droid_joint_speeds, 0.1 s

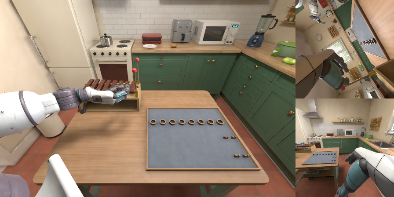R joints 14 58 64 111 116 -102 3, 401 -551 1152, -7 55 -83, 92 36 15, 119, tips 21 -13 152, 30 130 154, 6 130 155. L joints 138 124 -122 130 -2 22 -13, 524 487 1037, 99 10 -4, -10 99 -7, 16, tips 21 -40 153, 34 -76 154, 9 -76 154. Torso joints 408. Base. Head 40 38. Camera 212 56 1372, 60 51 -61, 65 -76 0

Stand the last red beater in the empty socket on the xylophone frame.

done
